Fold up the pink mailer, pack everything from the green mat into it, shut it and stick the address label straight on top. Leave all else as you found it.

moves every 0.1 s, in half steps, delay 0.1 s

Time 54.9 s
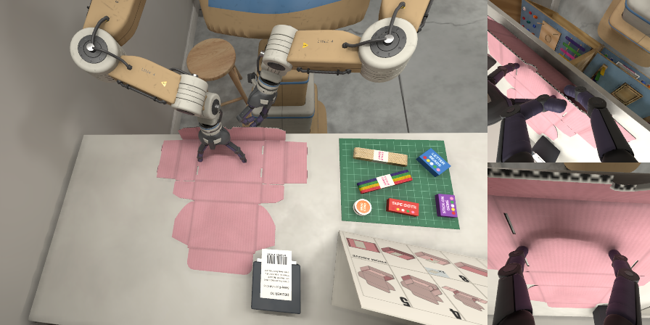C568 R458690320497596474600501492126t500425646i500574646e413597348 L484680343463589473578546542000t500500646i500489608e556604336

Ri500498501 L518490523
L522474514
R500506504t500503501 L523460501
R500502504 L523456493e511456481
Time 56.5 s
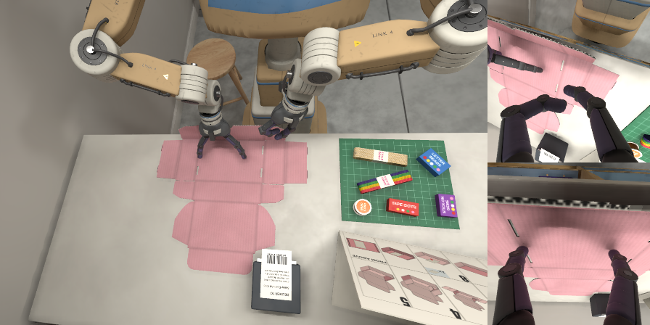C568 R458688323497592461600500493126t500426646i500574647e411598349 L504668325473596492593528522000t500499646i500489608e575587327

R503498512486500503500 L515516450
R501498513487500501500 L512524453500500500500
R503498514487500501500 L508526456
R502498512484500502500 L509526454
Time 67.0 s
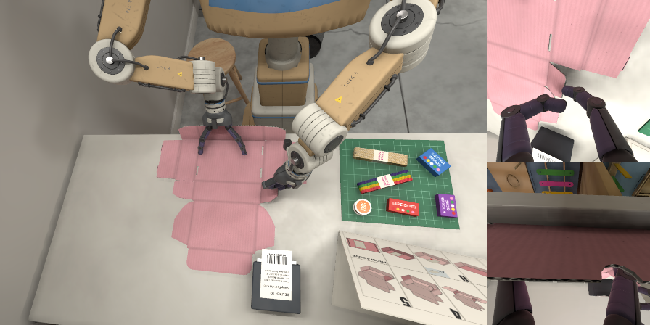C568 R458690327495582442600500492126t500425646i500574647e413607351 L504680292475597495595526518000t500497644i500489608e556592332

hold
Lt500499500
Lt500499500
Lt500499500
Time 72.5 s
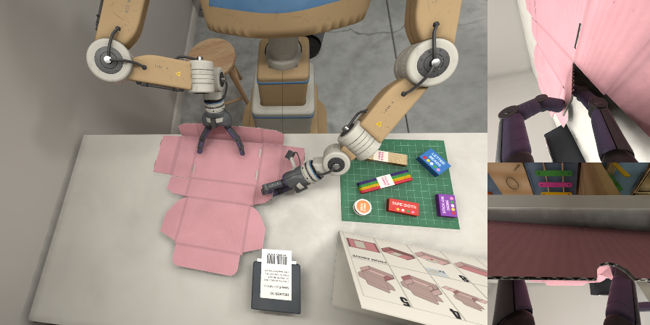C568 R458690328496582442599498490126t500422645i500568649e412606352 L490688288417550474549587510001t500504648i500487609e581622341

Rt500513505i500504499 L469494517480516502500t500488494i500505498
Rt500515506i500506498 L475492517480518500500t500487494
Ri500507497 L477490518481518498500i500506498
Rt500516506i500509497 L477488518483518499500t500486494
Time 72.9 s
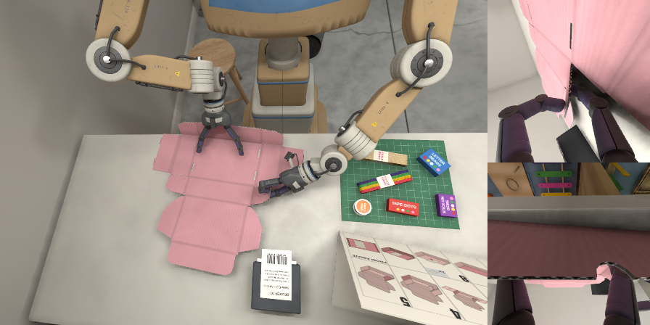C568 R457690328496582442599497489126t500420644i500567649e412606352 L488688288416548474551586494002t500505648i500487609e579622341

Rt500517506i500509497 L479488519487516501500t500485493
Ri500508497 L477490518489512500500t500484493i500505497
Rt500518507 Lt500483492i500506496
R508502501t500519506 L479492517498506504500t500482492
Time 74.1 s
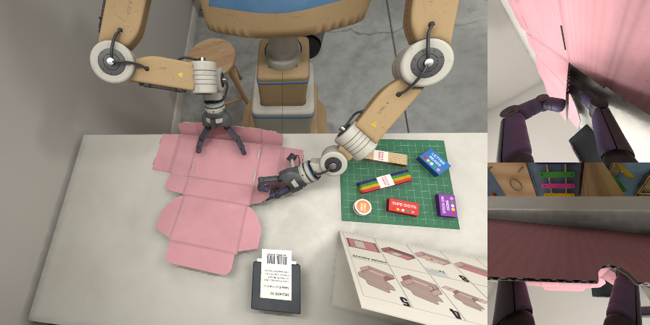C568 R457691328494582443599500489126t500422645i500577645e413608352 L488687288416547475553582479001t500506648i500488609e579621340

Rt500524507i500496502 L492490508t500475486
R512500503t500525507i500495502 Lt500476486
Ri500494502
R512500503t500526507 Lt500477486
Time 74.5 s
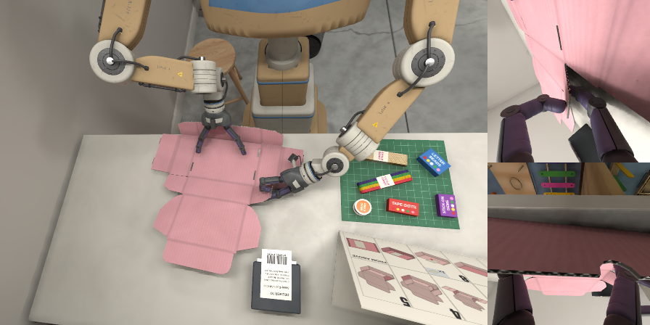C568 R457690328494582443599500489126t500422645i500578645e413608352 L489687288415547476552583479000t500501647i500489607e580620340

Ri500493503 Lt500478486
R512500503t500527508i500492504 Li500505498
Rt500527507i500491504
R513500501t500528507i500490504 Lt500480487
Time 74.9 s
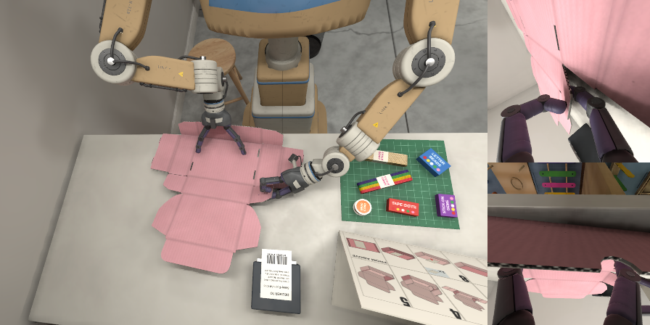C568 R457690328493582443599501489126t500422645i500578645e413608352 L489687288415547476552583479000t500499646i500489606e580620340

R513498501i500489504 Li500504499
Rt500529507i500488504
Ri500487505 Lt500481488i500504500
Rt500530507i500486505 L486492511
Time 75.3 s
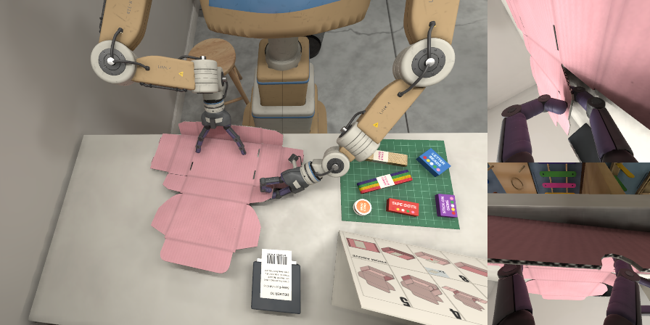C568 R456690328493582443599501489126t500422645i500578645e414608352 L489687288415547476552583479000t500498645i500490606e580620340

Ri500485505 L489496510t500482489i500503501
Rt500531508i500484506 L490498509
L492500508i500502502
Rt500532507i500483506 L492500508t500483490
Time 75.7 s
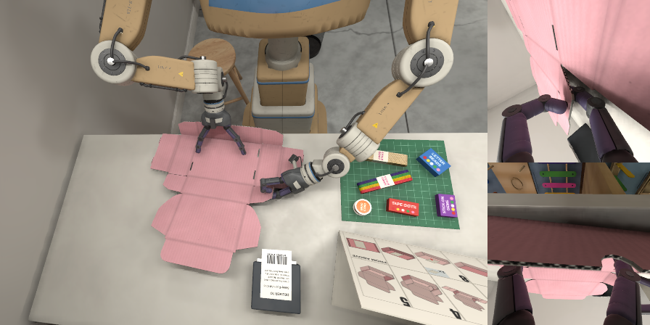C568 R456690328493582443599501489126t500423645i500578645e414608352 L489687287415547476552583479000t500498645i500490606e579621340

R514496504t500532507i500482506 L492500508t500484490i500502503
R514498504i500481506 L491498507t500485491i500501503
Rt500532507i500481506 Lt500486491
Rt500532507 Lt500487492i500500503
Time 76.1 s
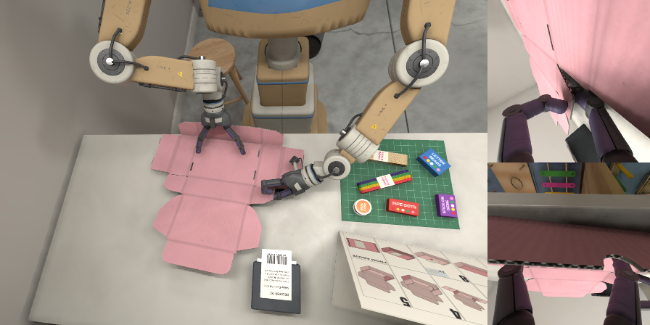C568 R456690328494582443600501490126t500424645i500576646e413608352 L490689287415547476552583479000t500496644i500490607e578621341

R512502503i500482506 Lt500488492i500500504
Rt500533507 Lt500489493i500500504
Ri500482506 Lt500489493
Lt500489493i500500503
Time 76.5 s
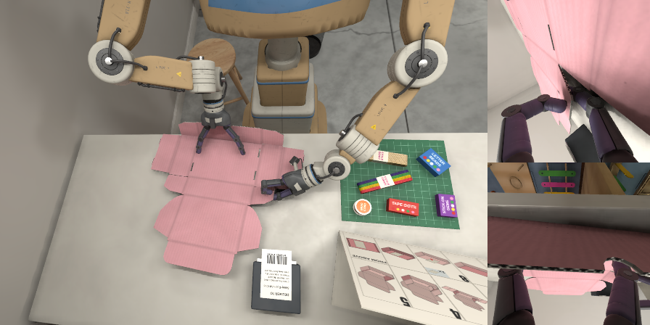C568 R456690328494582443600500490126t500424646i500575646e413607352 L489689287415547476552583479000t500497645i500489608e578621341

L492492509
R514502502t500533507i500481505 Lt500489493
Li500501501
R512504503 Lt500488493i500502500
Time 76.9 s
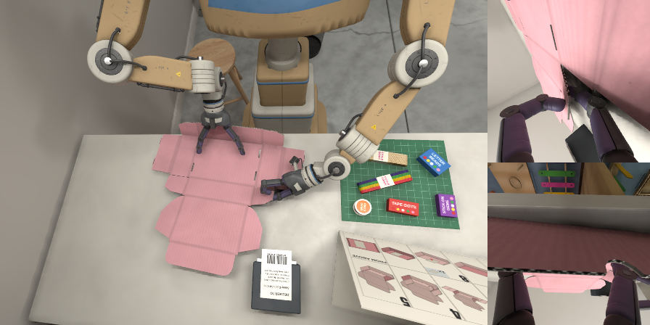C568 R457690328495582443600500491126t500425646i500574647e412607352 L490689287415547476552583479000t500499645i500488610e578621341

hold
R510504502 Lt500487493i500503499
Ri500484504
Lt500487493i500504498
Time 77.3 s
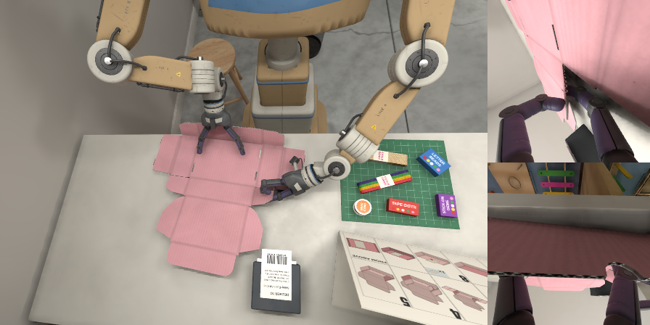C568 R457690328495582443600500491126t500425646i500573647e412607352 L490689287415547476552583479000t500500646i500487611e578621341

hold
R510502502i500484505
R510500502t500531506 Lt500486493i500505497
R511496500
R513494501 Li500505496
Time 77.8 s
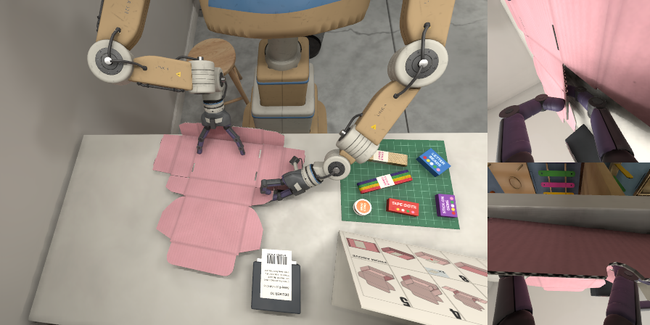C568 R457690328495582443600500491126t500426646i500574647e412607352 L490689287415547476552583479000t500500646i500487610e578621341

R513490501t500530506
R513488501t500529506 Li500504496
R511488500i500488503 Lt500488494
R510492502t500523504i500492502 Lt500490495i500502500
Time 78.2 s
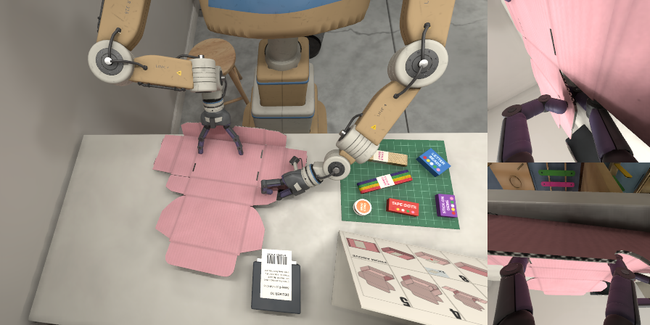C568 R457688327495582443600500491119t500431648i500567649e413607351 L489689287415547477551583478000t500496645i500491606e578621341

R510494502t500521504i500494502 Lt500492496
Rt500516503i500497501
Rt500514503i500498501 Li500500502
Rt500511502i500501500 Lt500494497
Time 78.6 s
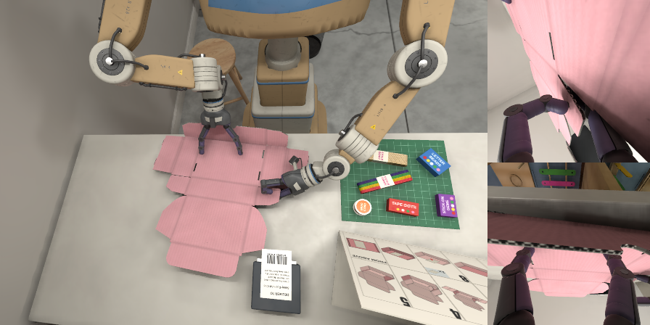C568 R457688327494582443600501492114t500435649i500566649e414607351 L489689287414546477551583478000t500494644i500492605e578621341

Rt500509502i500502499 Lt500495497i500499502
Rt500506502i500504499 Lt500496498i500499502
Rt500504501i500505498 Li500498503
Rt500502501i500506498 Lt500497498
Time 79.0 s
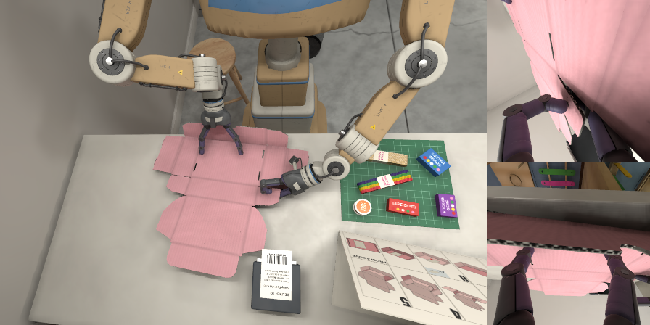C568 R457688327495582443600501492117t500434649i500568649e414607351 L489689287414546477551583478000t500495644i500491607e578621341

Rt500501500i500506498 Lt500497498i500498502
Rt500498499i500505498 Lt500498499
Rt500497499i500504499 Lt500499499
Rt500497499i500503499
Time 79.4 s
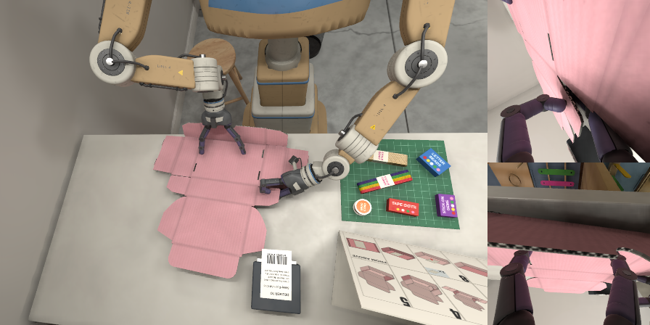C568 R458688327495582443600501492126t500431648i500574647e414607351 L489688287414546477551583478000t500495644i500489609e578621341

Rt500498499 Lt500501500i500499500
Rt500498499 Lt500501500
Ri500499500 Lt500502501
Lt500502501i500501499
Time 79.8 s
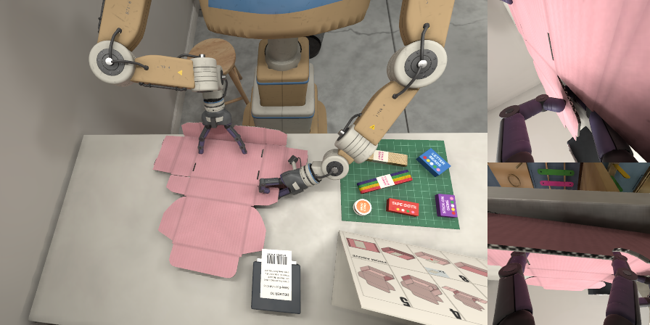C568 R458688327496582443600500493126t500428647i500576646e414607351 L488688288414546477551583478000t500497645i500488609e577621341

hold
Ri500499500 Lt500501500
Lt500501500
hold
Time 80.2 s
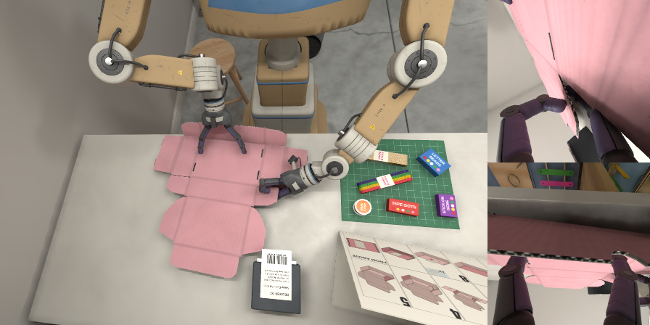C568 R458688327496582443600500493126t500428647i500574646e414607351 L488688288414546477551583478000t500500646i500489608e577621341

Rt500499499
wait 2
Rt500499500 Lt500499500
L499496502502500501500
Rt500500501 L496496500504500500500
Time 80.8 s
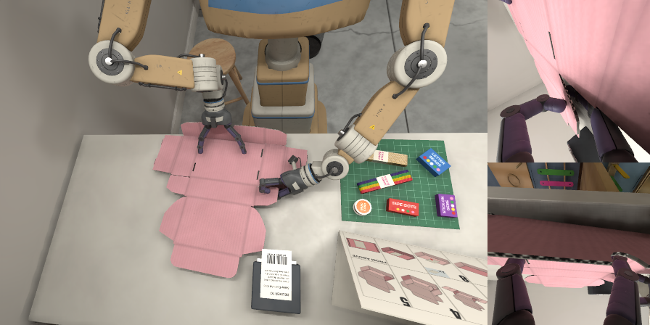C568 R458688327496582443600500493126t500427646i500574646e414607351 L488688288414546477551583478000t500501646i500489608e577621341

Rt500501501 L493496501504498500500
L488494502504498500500
L488496502506498501500t500499499
L489496500505498502500
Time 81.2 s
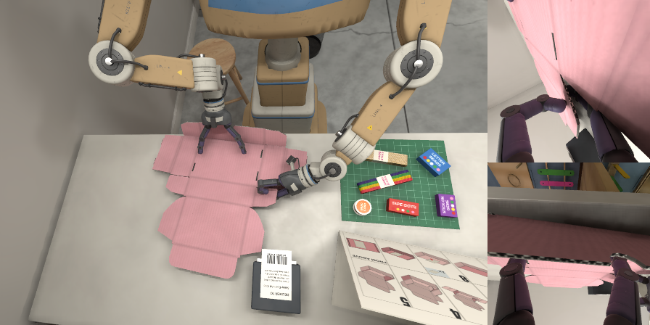C568 R458688327496582443600500493126t500427647i500574646e414607351 L487688287414547478551584481000t500500647i500489608e575621341

Rt500501500 L491496500505498502500
Rt500501500 L488498502506496501500t500498500
Rt500501500 L488498502506496501500
Rt500501500 L488498502506496501500
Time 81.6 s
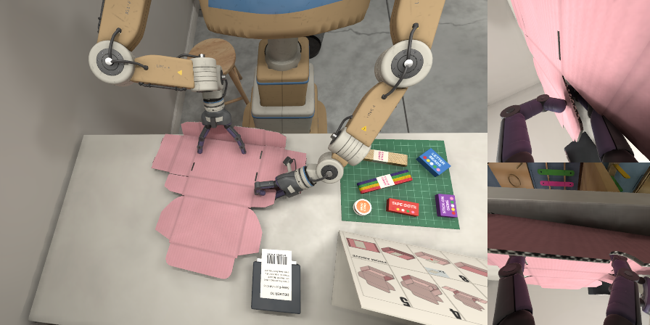C568 R458688327495582443600500493126t500425646i500574646e414607351 L484689286414547479550585486000t500500646i500489608e570621341

L491496500504498500500
L492494503504498502500
L497496503t500500499
hold
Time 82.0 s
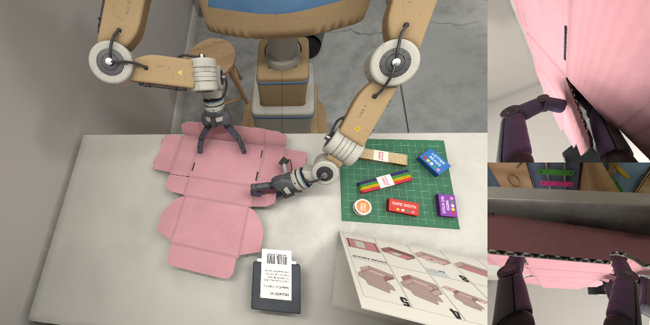C568 R458688327496582443600500493126t500426646i500574646e414607351 L482689286414547480550586490000t500499646i500489608e565621342

Rt500501501
hold
Rt500502501
Rt500501500 L502494505
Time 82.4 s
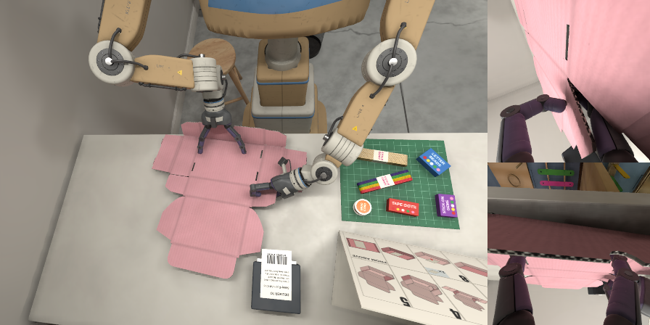C568 R458688327496582443600500493126t500426647i500574646e414607351 L481689286414547479550586490000t500499646i500489608e564621343

R503496503502500501500
R504494502509500500500e497482492
R502494501515500500500
R502496501522500499500
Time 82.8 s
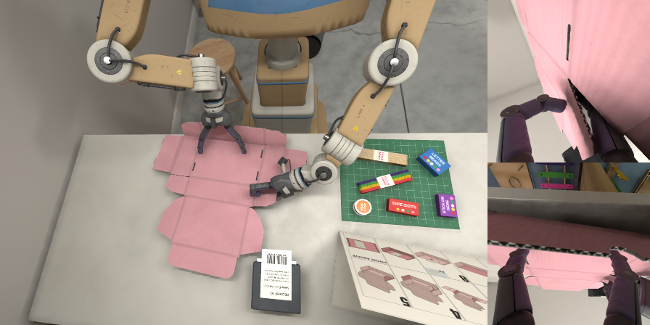C568 R458688327496584446600500493126t500427646i500574646e414606351 L481689286414547479550586490000t500500646i500489608e565621343

R502496501529500498500t500499500 Lt500500501
R501496498532500497500
R501496498532500497500
R499496497531500498500
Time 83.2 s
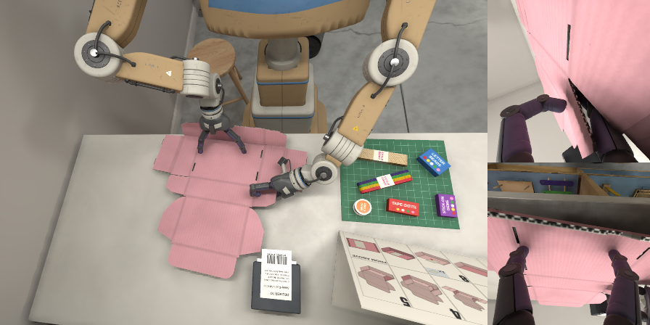C568 R458688327497593464600500493126t500426646i500574646e411601350 L481689286414547479550586490000t500501647i500489608e565621343

R499496497531500498500 Lt500499499
R501494498531500498500e509478489
R501494498529500498500
R501496498525500498500
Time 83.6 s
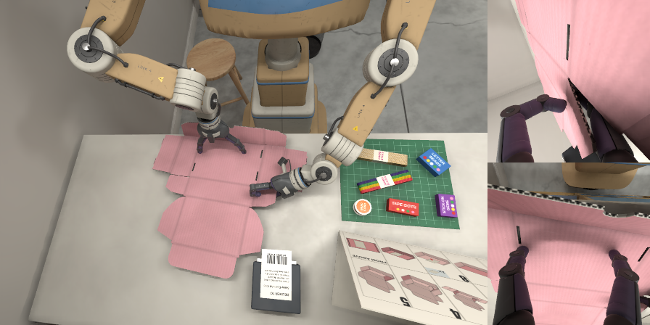C568 R458688327499599485600500493126t500426646i500574646e411597348 L481689286414547479550586490000t500500646i500489608e565621343

R503496499518500499500
hold
hold
hold
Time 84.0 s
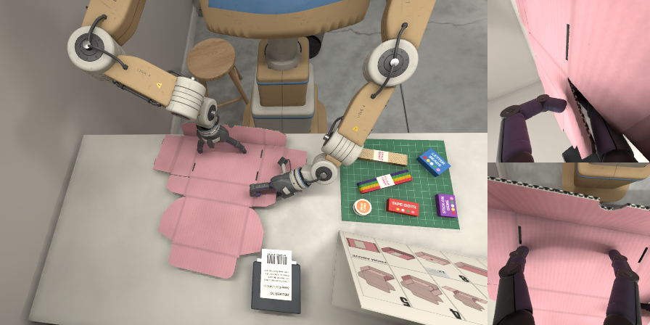C568 R458687327499600495600500493126t500426646i500574646e413595347 L481689286414547479550586490000t500500646i500489608e565621343

hold
hold
R500498500 Lt500499499
hold
hold
R501498503
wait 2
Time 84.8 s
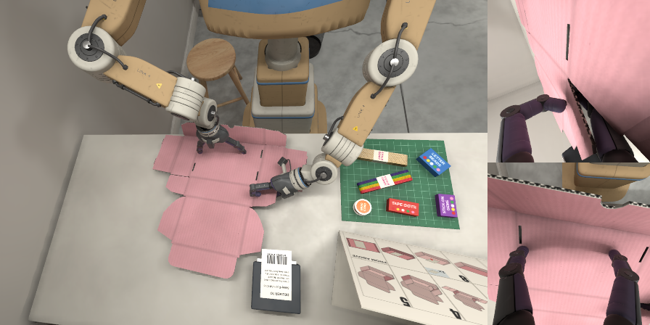C568 R458688326499600495600500493126t500426646i500574646e413595347 L481689286414547479550586490000t500500646i500489608e565621343

R501492503
R501488503
R502486501493500501500
R503488497484502502500 Lt500499500
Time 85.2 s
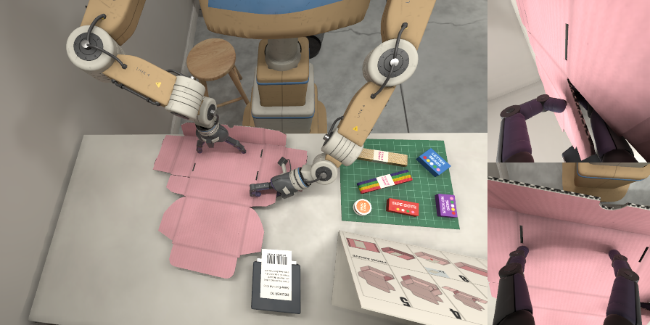C568 R458687326499600495600500493126t500426646i500574646e413595347 L481689286414547479550586490000t500500646i500489608e565621343

R503492493475504502500
R505496493472506503500 Lt500500501
R505498493470506504500
R506498492469504506500
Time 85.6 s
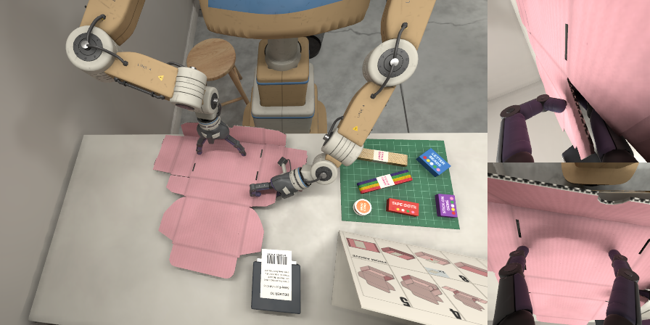C568 R458686324497598478599501490126t500426646i500574646e412595347 L481689286414547479550586490000t500500647i500489608e565621343

R506496492469504506500
R505498493470506504500 Lt500499499
R507498494468506503500e530510491
R506500496467506505500e544504484
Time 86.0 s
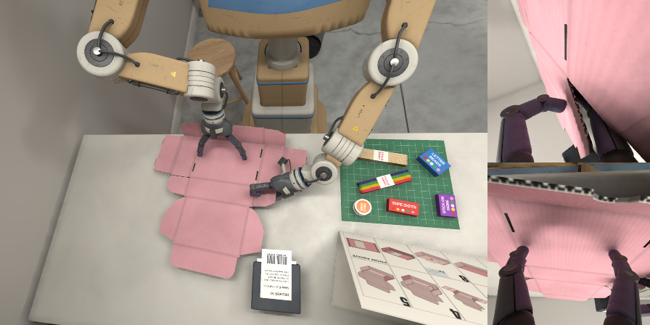C568 R459686322493590458599501486126t500426646i500574646e415598347 L481689286414547479550586490000t500500647i500489608e565621343

R506498492469504506500e555504485 Lt500499499e490498502
R506498492470506504500
R505498493474504504500e553522495
R504498495479504504500e548516495
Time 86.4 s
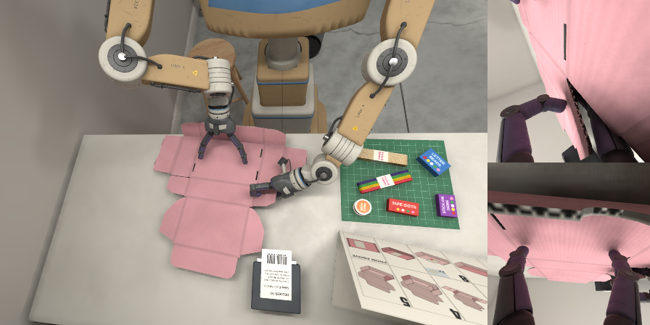C568 R460686319488579440598501482126t500426646i500574646e425601345 L481689286414547479550586491000t500500646i500489608e564621343

R503498497488502503500 Le493498501
hold
hold
hold
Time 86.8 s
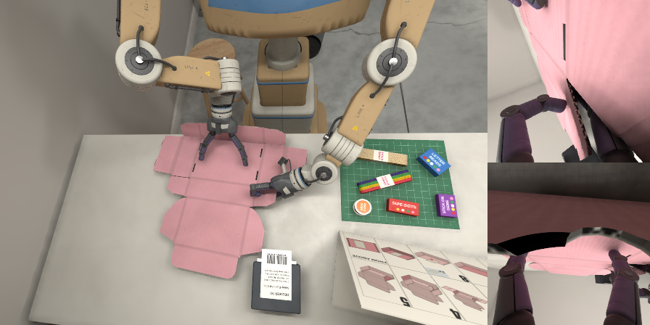C568 R460686318487574435598501481126t500426646i500574646e431603344 L481689286414547479550586491000t500500646i500489608e564621343

hold
hold
Re506494496
R501494507
hold
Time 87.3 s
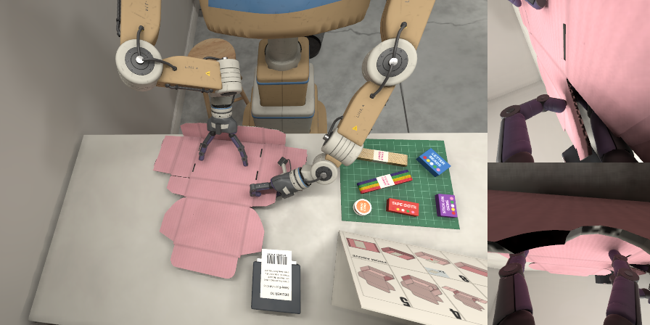C568 R460686318487574435598501481126t500426646i500574646e432603344 L481689286414547479550586490000t500500646i500489608e565621343

hold
hold
R501502503
R503506503
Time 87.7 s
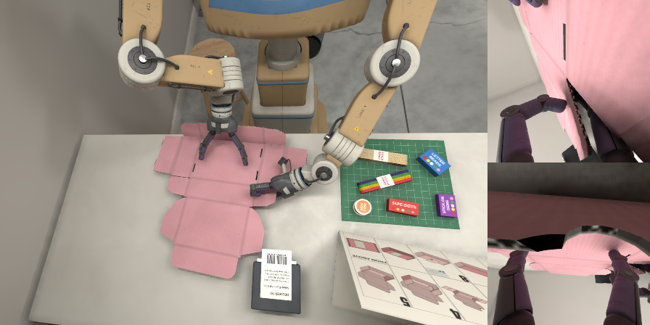C568 R460686319487574435598501481126t500426646i500574646e433602343 L481689286414547479550586490000t500500646i500489608e565621342

R500506504 Lt500500501
R500506504
R500504504
R500504504t500499500 Lt500499499
